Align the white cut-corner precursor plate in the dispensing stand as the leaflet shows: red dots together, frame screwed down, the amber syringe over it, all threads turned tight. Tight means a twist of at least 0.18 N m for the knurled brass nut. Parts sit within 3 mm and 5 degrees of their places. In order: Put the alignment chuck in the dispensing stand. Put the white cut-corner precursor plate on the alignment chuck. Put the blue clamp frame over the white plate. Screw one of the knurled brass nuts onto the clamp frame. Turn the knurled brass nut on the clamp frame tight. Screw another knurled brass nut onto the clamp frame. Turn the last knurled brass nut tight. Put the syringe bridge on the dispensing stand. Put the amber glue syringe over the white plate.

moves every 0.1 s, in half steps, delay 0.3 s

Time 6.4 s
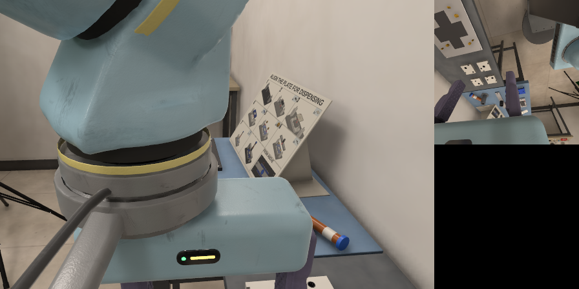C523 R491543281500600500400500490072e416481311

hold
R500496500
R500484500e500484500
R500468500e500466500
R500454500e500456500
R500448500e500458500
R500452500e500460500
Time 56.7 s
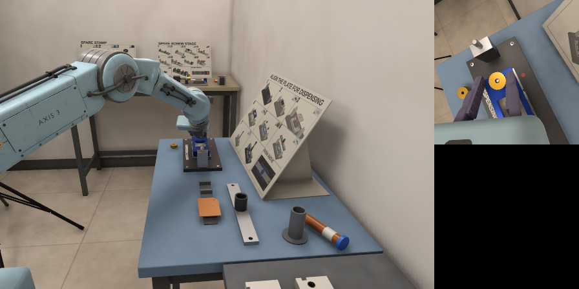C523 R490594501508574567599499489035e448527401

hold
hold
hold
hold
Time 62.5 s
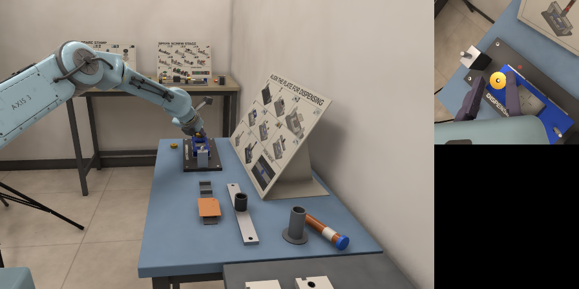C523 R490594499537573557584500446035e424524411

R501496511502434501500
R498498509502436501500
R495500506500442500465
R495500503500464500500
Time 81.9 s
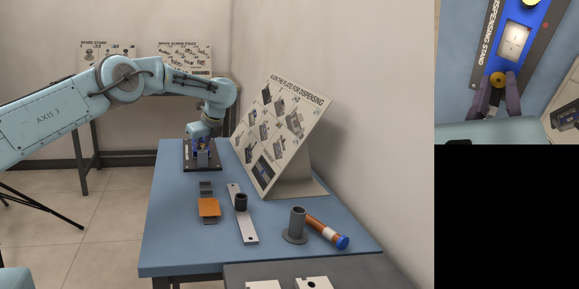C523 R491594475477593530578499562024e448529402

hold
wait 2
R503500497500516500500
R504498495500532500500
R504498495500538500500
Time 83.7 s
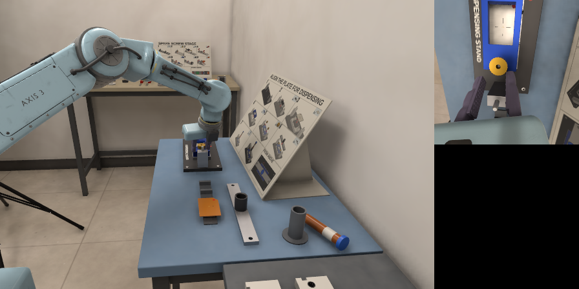C523 R492594468488593535593499536035e441517401

R474500527
R481500537
R493500539
R508500533
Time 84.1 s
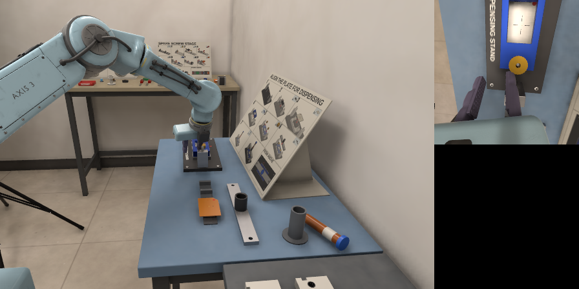C523 R485594468487593535593499536035e437512401

R523500528
R535500514500500500500
R538502501
R537502484
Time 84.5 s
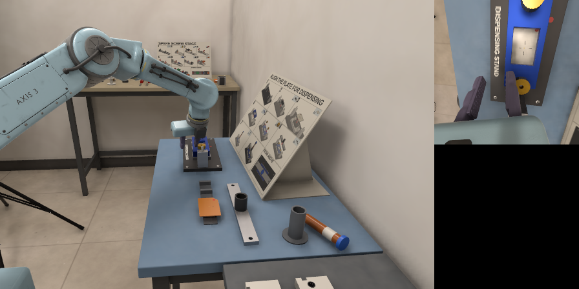C523 R484594476487593535593500537035e436518404

R533504468
R525504453
R507502456
R488498468
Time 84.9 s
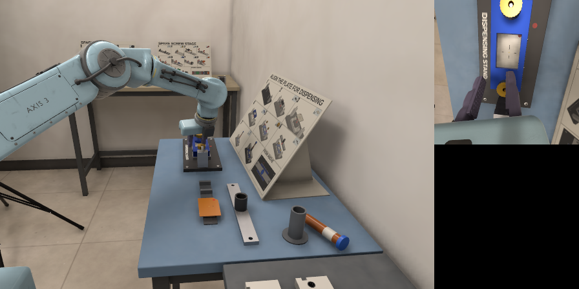C523 R490594477486592536593499537035e441523404

R474498475
R465498488
R466498500
R471498512
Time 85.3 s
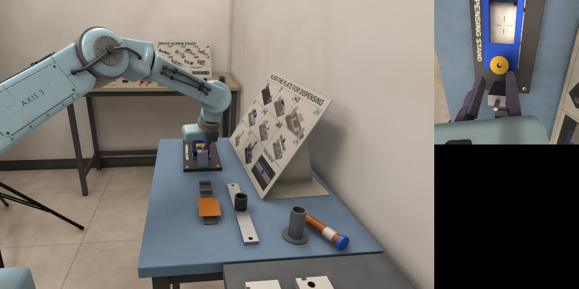C523 R492594468487593535593499536035e442517401

R474500527
R481500537
R491502538
R507502532
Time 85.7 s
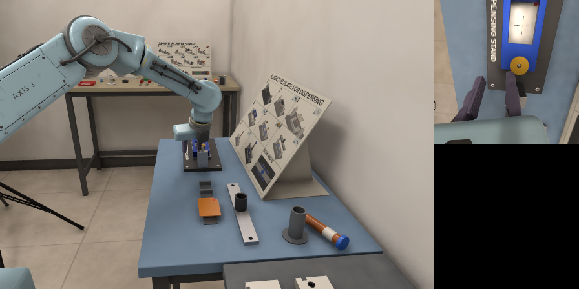C523 R485594468487593535593500536035e437513401

R521500528
R534502516
R536502502
R533502486
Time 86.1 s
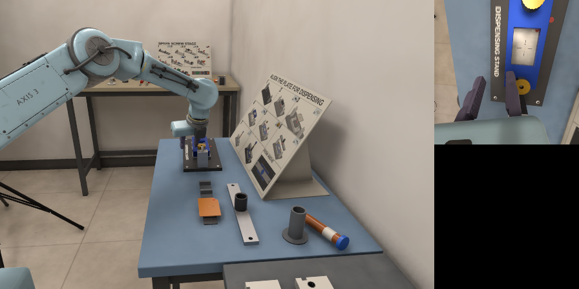C523 R484594476486593535593500537035e436518404

R530502471
R525504456
R511504451
R490500465
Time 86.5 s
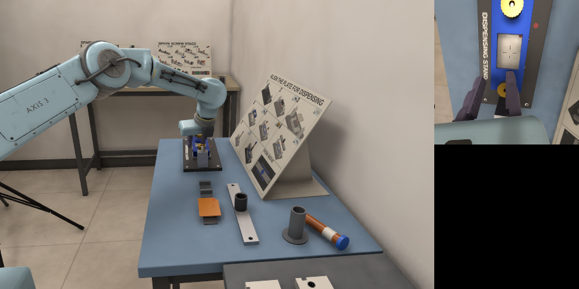C523 R490594478486592536593499537035e441524404

R475500471
R465500486
R464500498
R468500512
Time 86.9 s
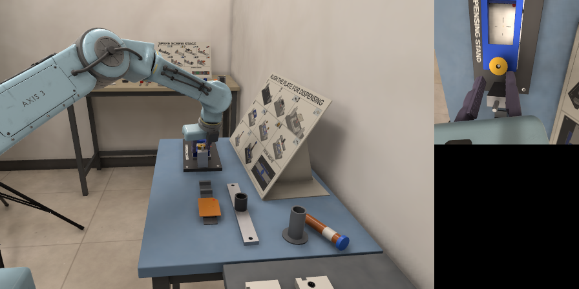C523 R492594468487593535593499536035e442518401

R471500528
R480500538
R493502536
R506500529
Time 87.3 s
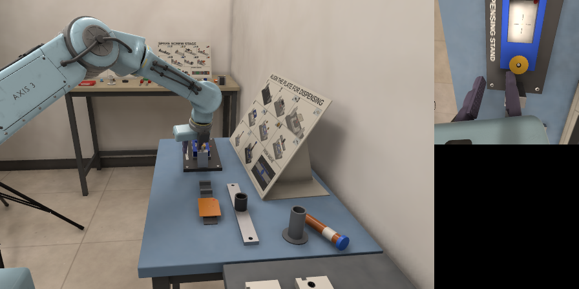C523 R485594468487593535593500536035e437513401

R522502527
R534504516
R538504501
R537502484
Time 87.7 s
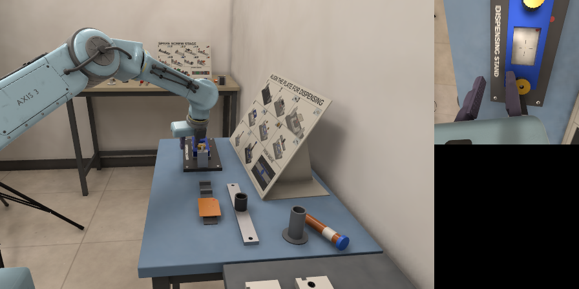C523 R484594476486593535593500537035e436518404

R536502470498498499500
R526504473498482499500
R508502491500464500500
R496502505500456500500
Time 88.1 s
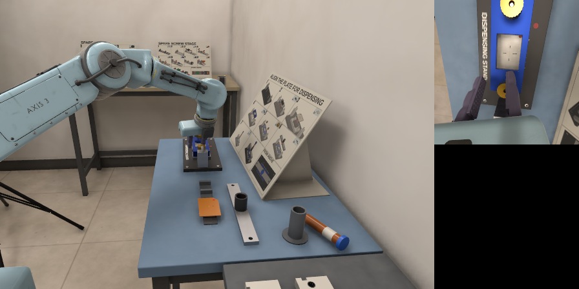C523 R490594478486592536593499537035e441524404

R494502500500458500465
R496498499500474500500
hold
hold
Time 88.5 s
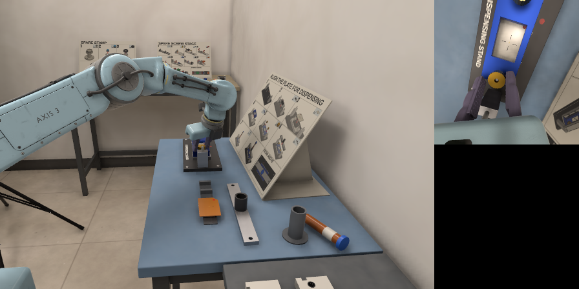C523 R492595475478593530580499560035e448529402

hold
hold
hold
hold
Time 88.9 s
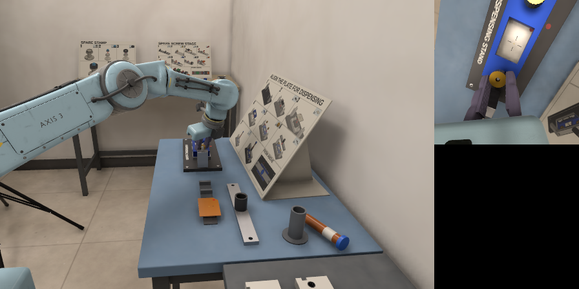C523 R492595475476593529575499566025e450532402

R500500500500522500500
R501498498500546500500
R501500496500566500500
R502500494500580500500
R502500494500588500500
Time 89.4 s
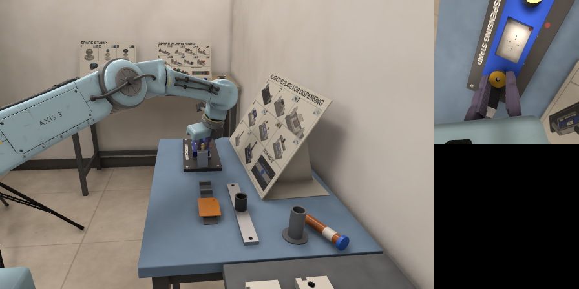C523 R492595475478593530579499561024e448530402

R501500493500586500500
R501500493500574500500
R501498496500560500500
R500498497500552500500
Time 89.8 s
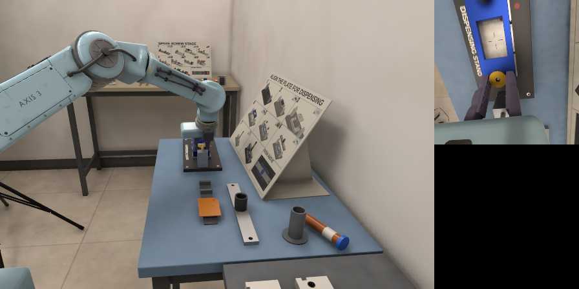C523 R492595473497593538600500508024e437518404

R498498496500550500500
R498498496500546500500
R498498496500546500500
R498498496500548500500
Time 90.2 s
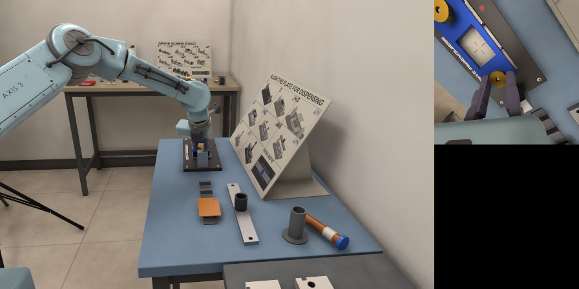C523 R492595472515593534592500461024e425517408

R498498496500548500500
R498498496500546500500
R498498499500544500500
R500498500501526498500
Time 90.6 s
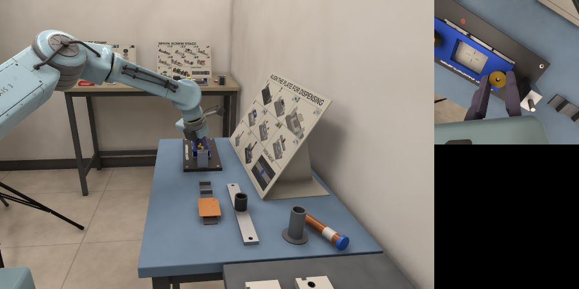C523 R492595471526593527572500431024e416521412

hold
R502498501500502497500
hold
hold
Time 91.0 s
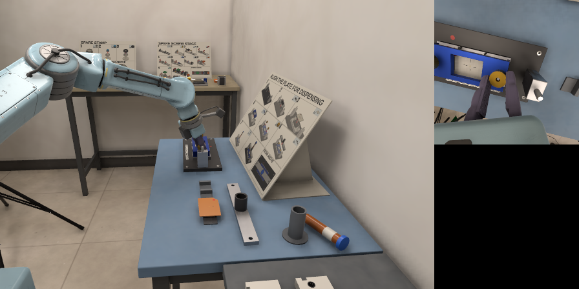C523 R491595470532593518550500413024e410526415

R504498498500500500514
R505498497500496500510
R508498497500476500500
R507502501500452500500
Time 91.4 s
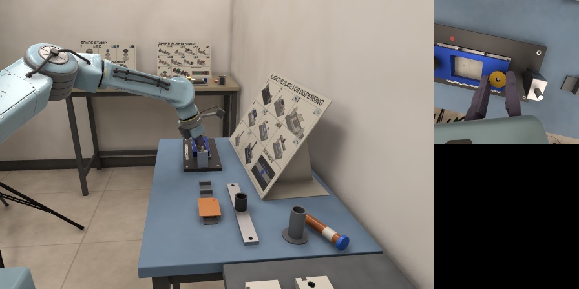C523 R491595470533593518549500413024e410527415

R509500505500434500500
R505500510500422500500
R504500511500416500500e569478472
R502500513500414500500
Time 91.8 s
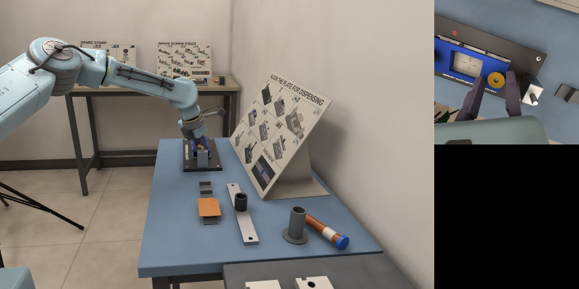C523 R492595470529593524564500423035e414523413

R500500513502412501500
R500500513502408501500
R498500511500410500500
R495502512499412502500
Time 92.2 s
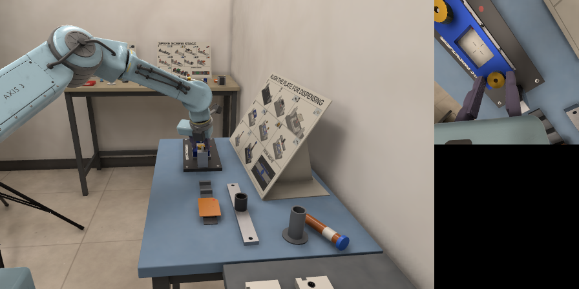C523 R493595472510593536597499475035e428517407

R493500508499420502500
R493502502500434500465
R491502498500458500500
R496502499499484502500
